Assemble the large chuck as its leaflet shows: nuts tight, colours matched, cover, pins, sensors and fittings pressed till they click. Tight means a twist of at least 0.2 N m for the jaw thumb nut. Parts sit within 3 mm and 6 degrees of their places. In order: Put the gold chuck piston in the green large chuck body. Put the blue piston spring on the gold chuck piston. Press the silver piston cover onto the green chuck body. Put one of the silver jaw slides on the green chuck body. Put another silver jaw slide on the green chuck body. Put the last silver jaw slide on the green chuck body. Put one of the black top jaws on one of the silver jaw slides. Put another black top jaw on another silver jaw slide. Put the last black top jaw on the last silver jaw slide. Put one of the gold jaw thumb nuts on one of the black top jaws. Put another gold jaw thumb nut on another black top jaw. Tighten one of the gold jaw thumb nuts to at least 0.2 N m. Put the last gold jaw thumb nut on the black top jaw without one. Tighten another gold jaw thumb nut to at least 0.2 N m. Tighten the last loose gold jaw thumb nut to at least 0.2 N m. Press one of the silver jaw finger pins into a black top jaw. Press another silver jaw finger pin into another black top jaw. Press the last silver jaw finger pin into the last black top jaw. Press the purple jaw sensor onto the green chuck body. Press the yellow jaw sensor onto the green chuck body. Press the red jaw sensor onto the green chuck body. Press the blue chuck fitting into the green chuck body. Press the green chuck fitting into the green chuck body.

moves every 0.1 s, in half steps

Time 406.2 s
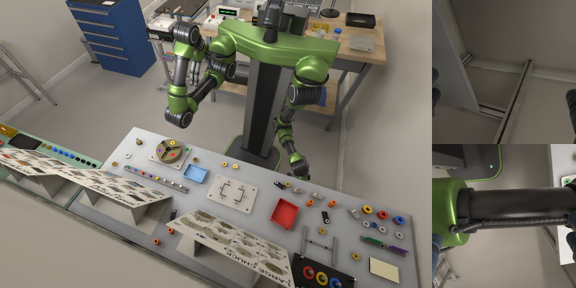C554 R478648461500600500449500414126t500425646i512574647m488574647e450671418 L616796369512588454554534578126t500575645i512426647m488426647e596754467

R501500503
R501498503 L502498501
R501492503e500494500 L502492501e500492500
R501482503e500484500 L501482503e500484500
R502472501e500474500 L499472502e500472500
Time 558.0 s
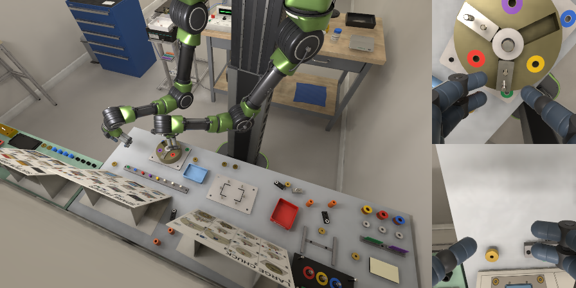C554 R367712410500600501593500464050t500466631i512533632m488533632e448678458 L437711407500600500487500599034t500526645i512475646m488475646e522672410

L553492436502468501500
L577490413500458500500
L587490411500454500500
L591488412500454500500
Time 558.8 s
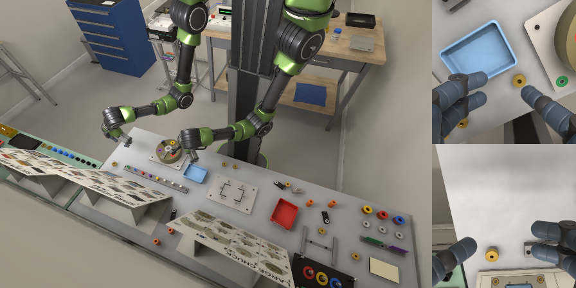C554 R367713410500600501593500464050t500466631i512533632m488533632e448678458 L461708382500600500444500583034t500526645i512475646m488475646e543680408

L595490439500454500500
L596492444501454498500
L595492450501454498500
L593494454498454499500
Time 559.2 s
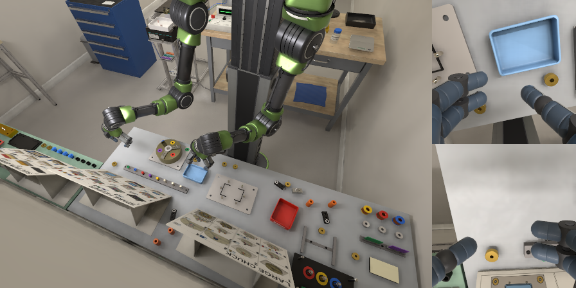C554 R367712410500600500593500464050t500466631i512533632m488533632e448678458 L477707372500600501424499565034t500526645i512475646m488475646e554682411

L591494457498456499500
L591494462498456499500
L590496465498456499500
L588496469498456499500
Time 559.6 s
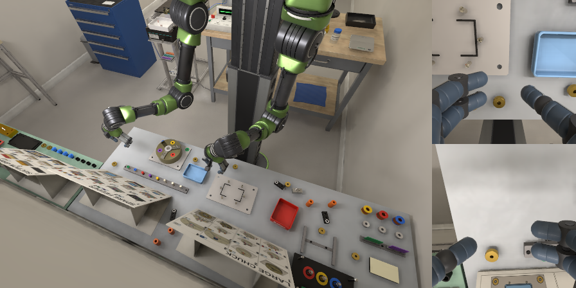C554 R367712410500600500593500464050t500466631i512533632m488533632e448678457 L492706366499600500410499544034t500526645i512475646m488475646e562683417

L587498471501456498500
L584496473501456498500
L581498474501456498500
L579498478498456499500
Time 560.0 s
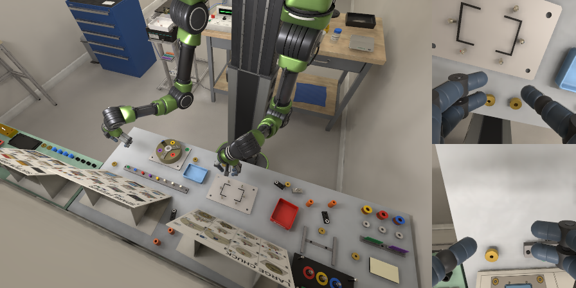C554 R367712410500600501593500464050t500466631i512533632m488533632e448678457 L506705361500600501402499519034t500526645i512475646m488475646e568683423

L578498480498456499500
L577498483498456499500
L577500483498456499500
L574502484499458497500
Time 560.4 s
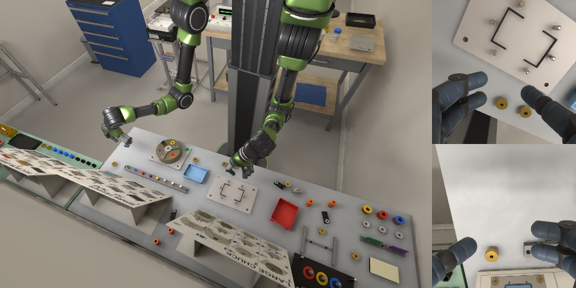C554 R367712410500600501593500464050t500466631i512533632m488533632e448678457 L518705357499600500400499494034t500526645i512475646m488475646e570682431

L573504486501458498500
L570504487501458498500
L570504487500458500500
L568504488498458499500
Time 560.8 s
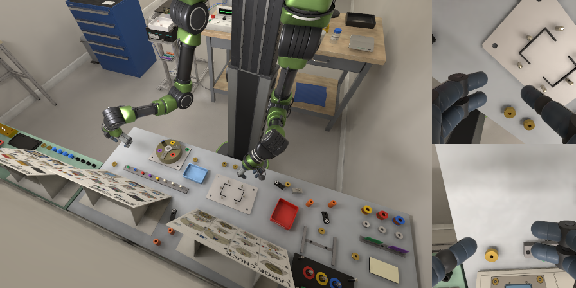C554 R367712410500600501593500464050t500466631i512533632m488533632e448678457 L530706355500600501405500470034t500526645i512475646m488475646e570682437

L565506489498458499500
L563508488499458497500
L563510488499458497500
L563510488500460500500
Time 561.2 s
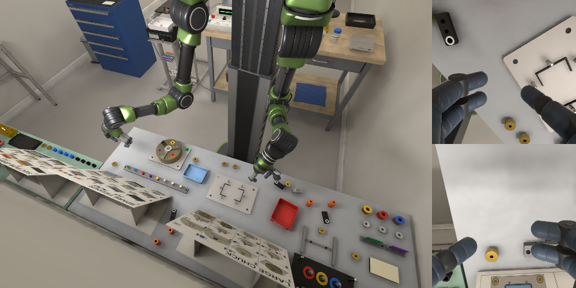C554 R367712410500600501593500464050t500466631i512533632m488533632e448678457 L541707353500600501415500448034t500526645i512475646m488475646e569681442

L563510488500460500500
L568512488500458500500
L570514487499454497500
L574516489499454497500
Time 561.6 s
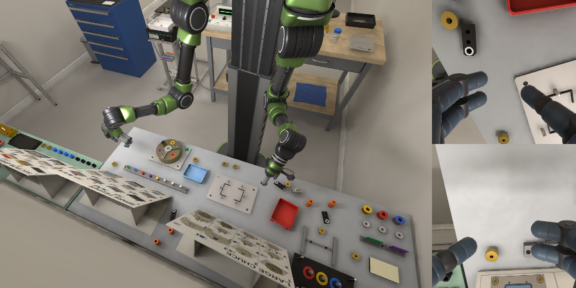C554 R367712410500600501593500464050t500466631i512533632m488533632e448678457 L552709351499600501430500429034t500526645i512475646m488475646e566680445

L574516489499454497500
L576516490500454500500
L576518490500454500500
L579518493500454500500
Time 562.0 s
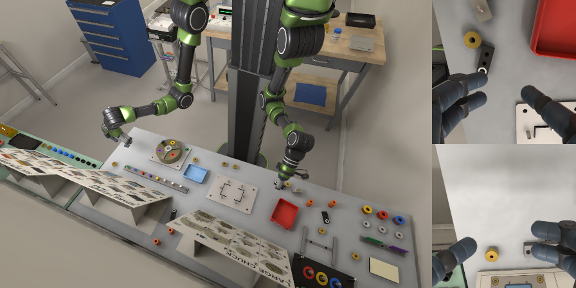C554 R367712410500600501593500464050t500466631i512533632m488533632e448678457 L564712349499600501451500413034t500526645i512475646m488475646e562679446

L578518495499456497500
L580518496499456497500
L580520499499458497500
L577520501501462498500
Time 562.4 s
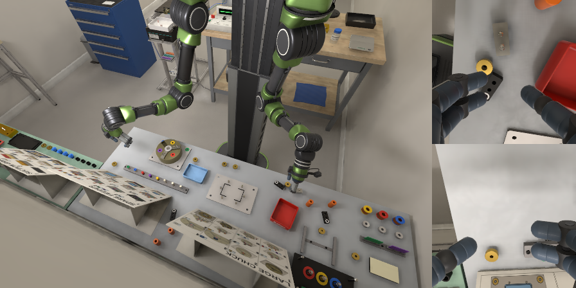C554 R367712410500600501593500464050t500466631i512533632m488533632e448678457 L577715348499600501475500403034t500526645i512475646m488475646e558679445

L570518502501466498500
L549512504
L528506502498488499500
hold
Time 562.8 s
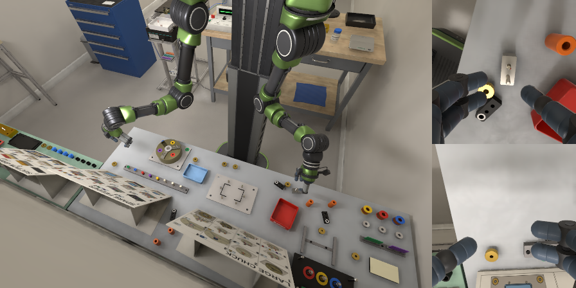C554 R367712410500600501593500464050t500466631i512533632m488533632e448678457 L586718348499600501489501401034t500526645i512475646m488475646e556680443

hold
hold
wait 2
L499500502
hold
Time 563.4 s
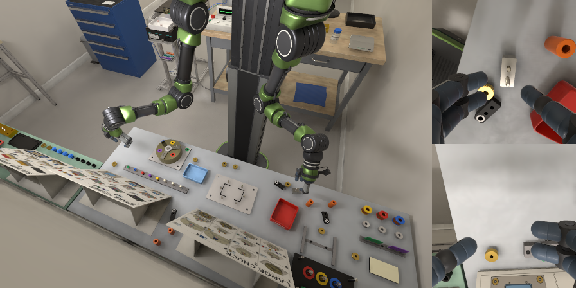C554 R367712410500600501593500464050t500466631i512533632m488533632e448678457 L586718348500600500490500401034t500526645i512475646m488475646e556680443

hold
hold
Lt500497500i500503500m500503500
L502504501t500496499m500502499
L503510499t500498500m500502500
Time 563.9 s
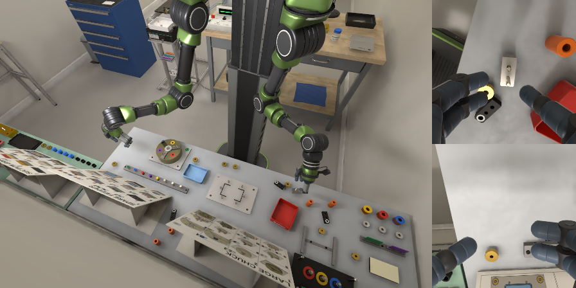C554 R367712410500600501593500464050t500466631i512533632m488533632e448678457 L586718348500600500490500401030t500524645i512477646m488477646e556680444

L503514499t500496499i500503499m500503500
L504514497t500501501i500500501m500499501
L504514497t500496499i500503499m500502499
L503514499t500501500i500499500m500500501
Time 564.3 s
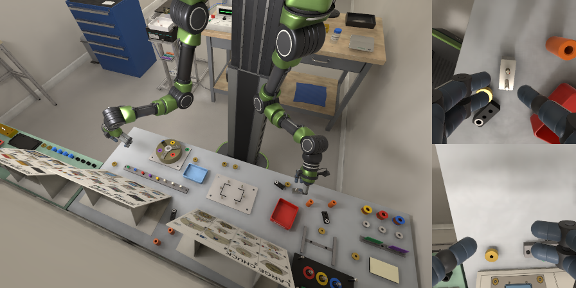C554 R367712410500600501593500464050t500466631i512533632m488533632e448678457 L586721347500600500490500401027t500522645i512478647m488478646e556680443

L503514499t500501500
L503514499501498498500m500499501
L503514499
L503514499
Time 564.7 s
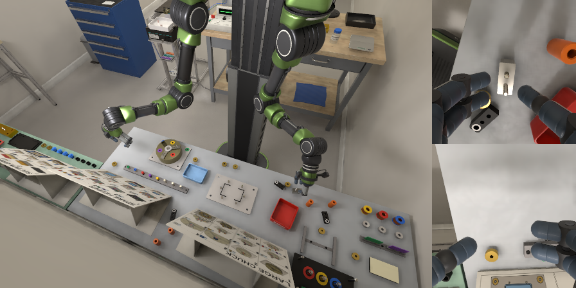C554 R367712410500600501593500464050t500466631i512533632m488533632e448678457 L586723347500600501491501400028t500523645i512478646m488478647e556680443

L501514498
L503514499
L502514501
L502514501
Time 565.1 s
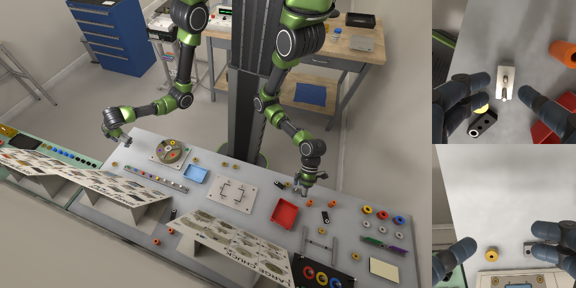C554 R367712410500600501593500464050t500466631i512533632m488533632e448678457 L586725347501600501491501400028t500523645i512478646m488477647e556680443

L501514503
L501514503
L501514503
L502514501
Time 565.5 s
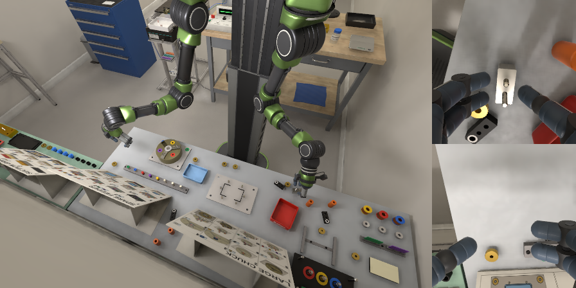C554 R367712410500600501593500464050t500466631i512533632m488533632e448678457 L586728347500600501491501400028t500523645i512478646m488477647e556680444

L502514501
L502514501
L501516503
L501512503
